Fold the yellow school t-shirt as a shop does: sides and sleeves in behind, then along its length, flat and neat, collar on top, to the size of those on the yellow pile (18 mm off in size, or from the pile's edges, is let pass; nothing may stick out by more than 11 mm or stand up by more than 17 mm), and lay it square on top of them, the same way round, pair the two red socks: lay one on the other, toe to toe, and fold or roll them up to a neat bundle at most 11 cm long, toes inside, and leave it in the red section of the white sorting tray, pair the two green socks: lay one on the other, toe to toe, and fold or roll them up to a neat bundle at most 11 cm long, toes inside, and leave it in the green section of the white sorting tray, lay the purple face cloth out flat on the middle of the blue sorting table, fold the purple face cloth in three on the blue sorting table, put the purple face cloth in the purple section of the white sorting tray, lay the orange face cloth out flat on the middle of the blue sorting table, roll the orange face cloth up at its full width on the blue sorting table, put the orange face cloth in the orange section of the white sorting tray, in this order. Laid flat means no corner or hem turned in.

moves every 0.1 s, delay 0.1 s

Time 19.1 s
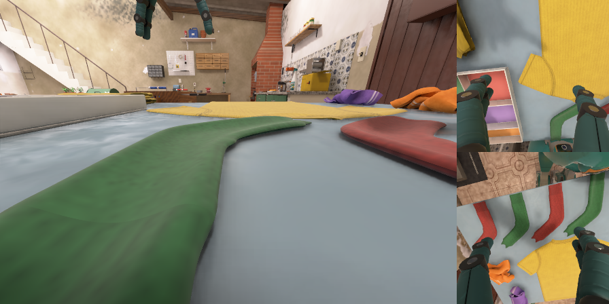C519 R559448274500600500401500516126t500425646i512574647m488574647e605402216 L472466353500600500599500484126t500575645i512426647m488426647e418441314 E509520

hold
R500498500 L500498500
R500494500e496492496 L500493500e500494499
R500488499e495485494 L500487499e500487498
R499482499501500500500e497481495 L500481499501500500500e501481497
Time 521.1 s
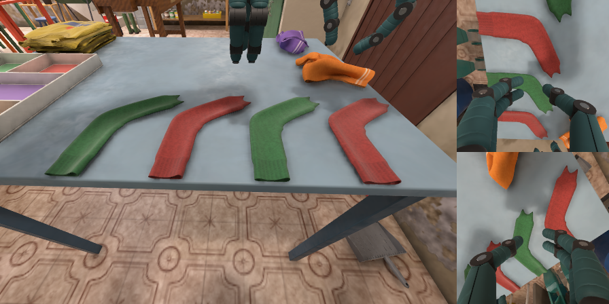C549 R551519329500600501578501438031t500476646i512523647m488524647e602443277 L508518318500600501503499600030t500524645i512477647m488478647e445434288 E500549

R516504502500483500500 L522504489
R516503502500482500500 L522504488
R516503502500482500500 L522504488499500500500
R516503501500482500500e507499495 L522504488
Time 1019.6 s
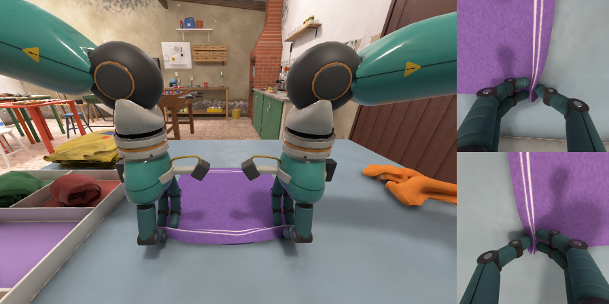C524 R525558301500600505500495600006t500489643i512512645m488512644e595484277 L473558300500600502500502400008t500511643i512486645m488487645e406471280 E500524

R501502496t500502500i500497500 L500502496t500497500i500503500
R501503497t500502500 Li500503500m500502500
Rt500503500i500497500m500497500 Lt500497500i500503500m500503500
Rt500503499 Li500503500
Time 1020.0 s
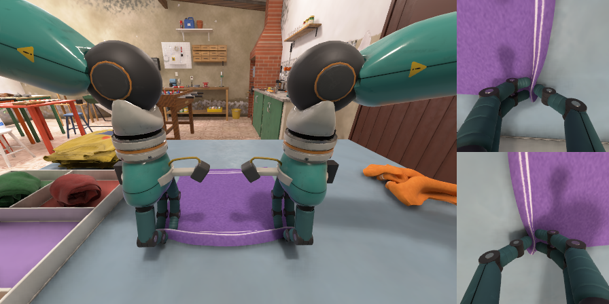C524 R525558300500600505500495600003t500491643i512511645m488511645e595484277 L473558299500600502500502400003t500509643i512489645m488489645e405471280 E500524

Rt500503499i500497499 Lt500497499i500503500m500503500
R501502498t500504499i500496499m500496499 Li500504500m500504500
Li500504499
Lt500496499
Lm500504499
hold
Li500504499
hold
R501500500498500500500 L500500500t500495498
R501494502497500500500 L500495501498500501500
R501489504497500500500m500496499 L500490503496500500500
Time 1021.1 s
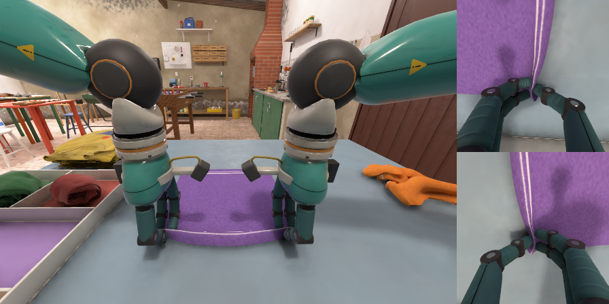C524 R526557300500600502500498600002t500491644i512510645m488510645e596483277 L472557299500600501501501400002t500509644i512490645m488489645e406471280 E500524

R501486507497500500500i500496499 L500486506496500500500m500505499
R501487509496500500500t500504498m500496499 L499486509497500500500
R500488512496500500500 L500488510497500500500
R499490514496500500500t500505498i500496499m500496499 L500490512497500500500i500504499
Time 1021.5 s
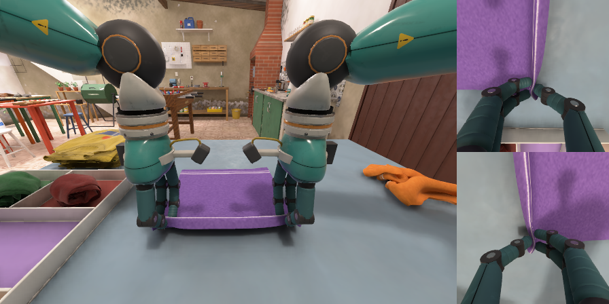C524 R526551304500600497500503600002t500491644i512510645m488510645e594480278 L472551303500600496500496400002t500509644i512491645m488490646e406468281 E500524

R499492515496500500500 L500491515496500500500
R499494516496500500500i500496499 L500493517496500500500
R500495517497500500500m500496499 L500495518497500500500t500494498
R500497517497500500500 L499497517497500500500
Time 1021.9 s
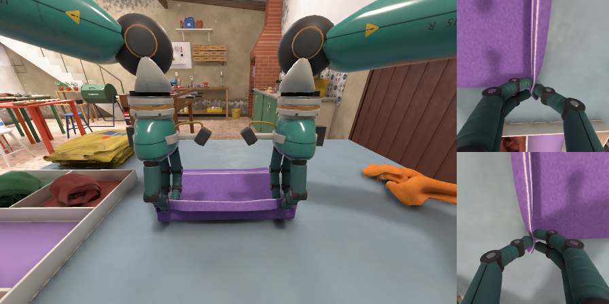C524 R526548311500600492500508600002t500490644i512510646m488509646e591479280 L472548309500600491500491400002t500509644i512491645m488490646e409468282 E500524

R499500517497500500500 L500499517497500500500
R499502517497500500500i500496499 L500502518497500501500i500505498m500505498
R500504516497500500500t500506498 L500505518497500500500
R500506515496500500500 L500507516497500500500
